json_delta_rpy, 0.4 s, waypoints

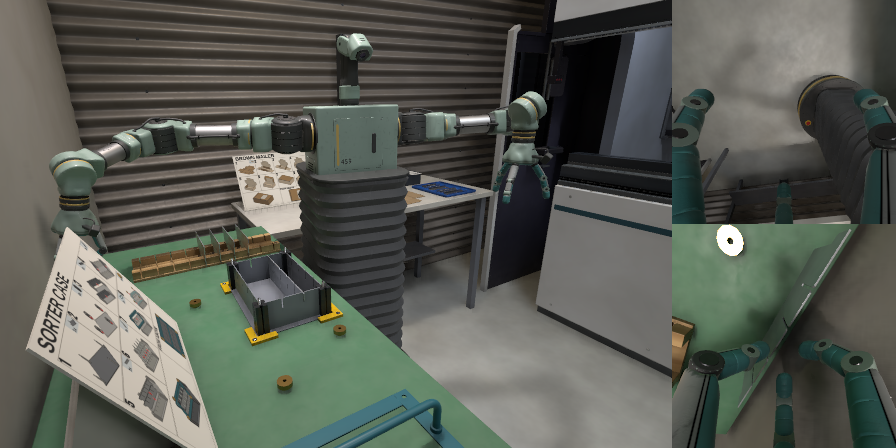R 200 -792 100, 4 -17 -98, 17 -97 17, 34, tips 0 -25 147, 22 13 146, -22 13 146. L 350 399 202, 0 0 -100, 50 -86 0, 142, tips 0 82 147, 71 -41 147, -71 -41 147. Base. Camera 1192 -424 472, -91 28 -32, 31 95 -3

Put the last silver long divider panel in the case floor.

{"right": {"position": {"x": 1.7, "y": 0.9, "z": -39.2}, "rotation": {"roll": 0.0, "pitch": 0.1, "yaw": -0.5}, "index": {"index_x": -0.5, "index_y": -0.4, "index_z": 0.0}, "middle": {"middle_x": -0.1, "middle_y": 0.1, "middle_z": 0.0}}, "left": {"position": {"x": 0.1, "y": -0.2, "z": 0.1}}, "base": {"forward": -0.1, "left": -0.2, "turn_left": 0.0}}
